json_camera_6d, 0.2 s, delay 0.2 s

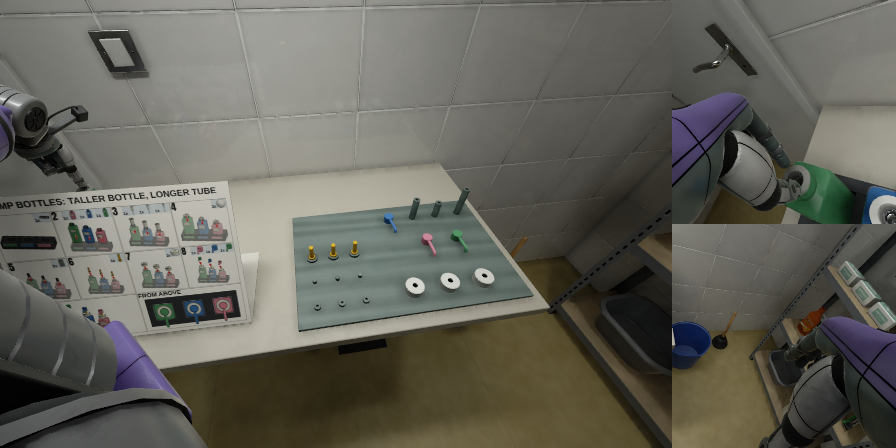R 542 123 87, 0 70 72, 60 -57 56, 96, tips 15 -12 123, 21 106 124, 4 106 125, -13 107 122. L -593 -99 608, 0 69 72, 80 43 -41, 6, tips 15 -33 124, 15 -64 125, 7 -45 63, -10 -44 55. Base. Head 37 46. Camera 557, 0 -70 -72
{"right": {"position": [0.542, 0.123, 0.087], "rotation": [-0.797, -0.432, 0.422, 0.604, -0.570, 0.557], "gripper": 0.096, "thumb": [0.015, -0.012, 0.123], "index": [0.021, 0.106, 0.124], "middle": [0.004, 0.106, 0.125], "ring": [-0.013, 0.107, 0.122]}, "left": {"position": [-0.593, -0.099, 0.608], "rotation": [0.593, -0.583, 0.555, 0.805, 0.426, -0.413], "gripper": 0.006, "thumb": [0.015, -0.033, 0.124], "index": [0.015, -0.064, 0.125], "middle": [0.007, -0.045, 0.063], "ring": [-0.010, -0.044, 0.055]}, "base": [0.000, 0.000, 0.000], "head": [0.648, 0.797]}

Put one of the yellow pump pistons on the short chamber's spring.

{"right": {"position": [0.542, 0.123, 0.087], "rotation": [-0.797, -0.432, 0.422, 0.604, -0.570, 0.557], "gripper": 0.096, "thumb": [0.015, -0.012, 0.123], "index": [0.021, 0.106, 0.124], "middle": [0.004, 0.106, 0.125], "ring": [-0.013, 0.107, 0.122]}, "left": {"position": [-0.593, -0.100, 0.607], "rotation": [0.593, -0.583, 0.555, 0.805, 0.426, -0.413], "gripper": 0.013, "thumb": [0.016, -0.028, 0.124], "index": [0.015, -0.067, 0.125], "middle": [0.007, -0.043, 0.072], "ring": [-0.010, -0.040, 0.065]}, "base": [0.000, 0.000, 0.000], "head": [0.647, 0.796]}
